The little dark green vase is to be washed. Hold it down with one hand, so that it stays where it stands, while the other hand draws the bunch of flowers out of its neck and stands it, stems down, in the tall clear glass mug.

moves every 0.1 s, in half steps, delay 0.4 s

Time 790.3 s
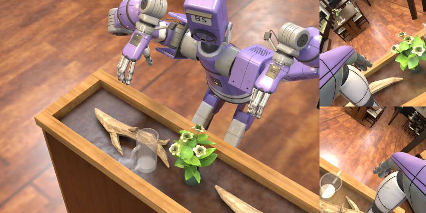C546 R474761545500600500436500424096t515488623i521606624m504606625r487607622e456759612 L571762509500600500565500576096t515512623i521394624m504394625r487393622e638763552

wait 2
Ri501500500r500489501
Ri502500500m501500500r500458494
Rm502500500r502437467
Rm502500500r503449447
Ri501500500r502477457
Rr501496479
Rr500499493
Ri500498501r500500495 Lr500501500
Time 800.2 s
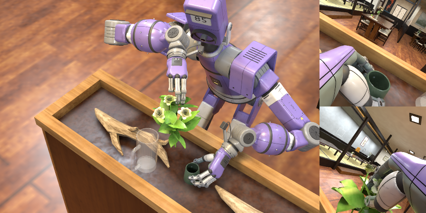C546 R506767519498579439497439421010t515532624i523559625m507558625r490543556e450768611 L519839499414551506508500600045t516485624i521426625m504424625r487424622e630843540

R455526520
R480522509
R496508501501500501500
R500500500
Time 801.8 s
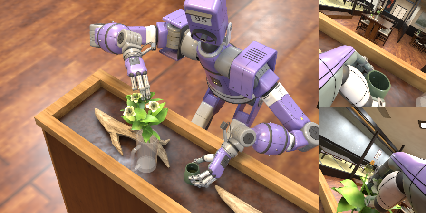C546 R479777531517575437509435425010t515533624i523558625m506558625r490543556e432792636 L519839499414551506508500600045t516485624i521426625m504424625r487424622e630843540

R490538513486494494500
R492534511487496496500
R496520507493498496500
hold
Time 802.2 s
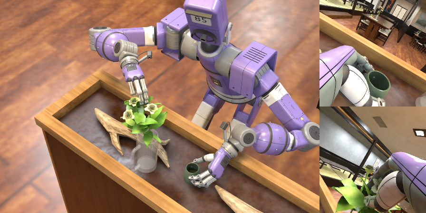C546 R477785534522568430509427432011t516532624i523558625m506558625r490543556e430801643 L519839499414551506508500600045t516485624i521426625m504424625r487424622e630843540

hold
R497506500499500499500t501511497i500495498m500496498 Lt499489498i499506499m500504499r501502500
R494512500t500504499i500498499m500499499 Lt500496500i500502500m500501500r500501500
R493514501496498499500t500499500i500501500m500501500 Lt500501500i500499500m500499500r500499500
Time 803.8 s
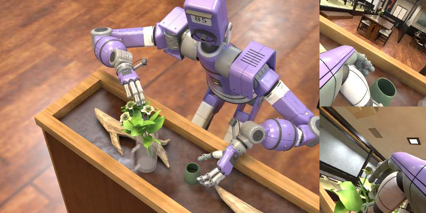C546 R474792538528559424508420441043t516518625i523576625m506577625r490542561e430809654 L526835498414551506507500600075t515499625i521409626m504409626r487409622e636839543

R485472550 L540460497
R493486524 L520480497
L508492497
R500500500
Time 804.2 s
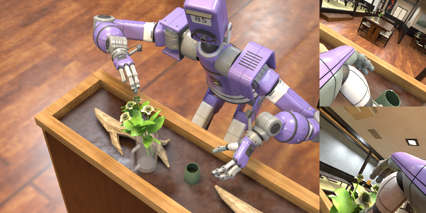C546 R469783552528559424507420441066t515506625i523587625m506587625r490540565e432803668 L540821497414551506507500600080t515501625i521406625m504406626r487406622e640838548

hold
hold
hold
hold
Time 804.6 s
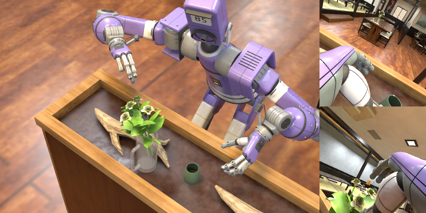C546 R467779559528559424508420441066t515506625i523587625m506588625r490540566e433802674 L546816497414551506508500600080t515501625i521406625m504406626r487406622e641838549

hold
hold
hold
hold
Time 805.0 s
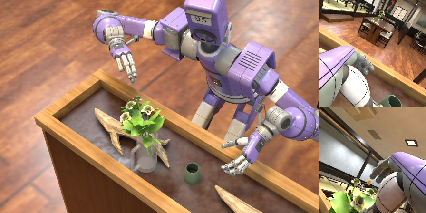C546 R467779559528559424508420440066t515506625i523587625m506588625r490540566e433802674 L546816497414551506507500600080t515501625i521406625m504406626r487406622e641838549

hold
hold
hold
hold
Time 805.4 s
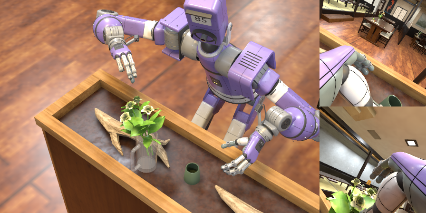C546 R467779558528559424508420440066t515506625i523587625m506588625r490540566e433802674 L546816497414551506507500600080t515501625i521406625m504406626r487406622e641838549

done
